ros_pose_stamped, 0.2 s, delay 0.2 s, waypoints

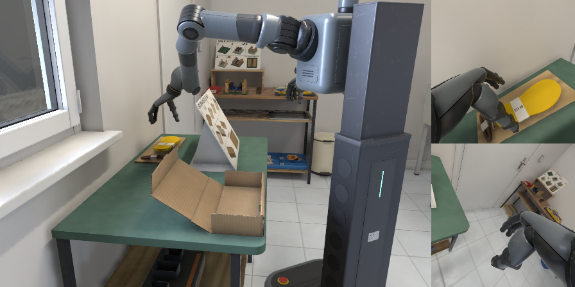R 501 -144 206, -1 0 -100, 100 0 -1, 60, tips 16 8 124, 27 85 125, 6 85 125, -16 85 121. L 598 484 148, 9 -12 -99, -53 -85 5, 90, tips 17 6 124, 28 -100 125, 6 -100 125, -17 -100 121. Base. Camera -872 864 489, 88 -37 -29, -39 -92 -1
right_pose: {position: {x: 0.5009, y: -0.1445, z: 0.2055}, orientation: {x: -0.708, y: -0.706, z: 0.002, w: 0.003}}
right_gripper: {position: 0.0600}
right_thumb: {thumb_x: 0.0164, thumb_y: 0.0084, thumb_z: 0.1235}
right_index: {index_x: 0.0270, index_y: 0.0850, index_z: 0.1246}
right_middle: {middle_x: 0.0056, middle_y: 0.0849, middle_z: 0.1249}
right_ring: {ring_x: -0.0161, ring_y: 0.0855, ring_z: 0.1205}
left_pose: {position: {x: 0.5976, y: 0.4843, z: 0.1478}, orientation: {x: 0.960, y: -0.271, z: 0.060, w: 0.045}}
left_gripper: {position: 0.0896}
left_thumb: {thumb_x: 0.0166, thumb_y: 0.0063, thumb_z: 0.1238}
left_index: {index_x: 0.0284, index_y: -0.1000, index_z: 0.1252}
left_middle: {middle_x: 0.0056, middle_y: -0.0996, middle_z: 0.1247}
left_ring: {ring_x: -0.0173, ring_y: -0.0997, ring_z: 0.1210}
base: {forward: 0.0000, left: 0.0000, turn_left: 0.000}

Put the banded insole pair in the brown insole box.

right_pose: {position: {x: 0.5016, y: -0.1450, z: 0.2044}, orientation: {x: -0.708, y: -0.706, z: 0.001, w: 0.003}}
right_gripper: {position: 0.0603}
right_thumb: {thumb_x: 0.0165, thumb_y: 0.0080, thumb_z: 0.1235}
right_index: {index_x: 0.0268, index_y: 0.0852, index_z: 0.1246}
right_middle: {middle_x: 0.0056, middle_y: 0.0851, middle_z: 0.1249}
right_ring: {ring_x: -0.0159, ring_y: 0.0857, ring_z: 0.1205}
left_pose: {position: {x: 0.5976, y: 0.4843, z: 0.1178}, orientation: {x: 0.942, y: -0.322, z: 0.080, w: 0.054}}
left_gripper: {position: 0.0956}
left_thumb: {thumb_x: 0.0166, thumb_y: 0.0093, thumb_z: 0.1228}
left_index: {index_x: 0.0284, index_y: -0.1030, index_z: 0.1242}
left_middle: {middle_x: 0.0056, middle_y: -0.1026, middle_z: 0.1247}
left_ring: {ring_x: -0.0173, ring_y: -0.1027, ring_z: 0.1210}
base: {forward: 0.0001, left: 0.0000, turn_left: 0.001}
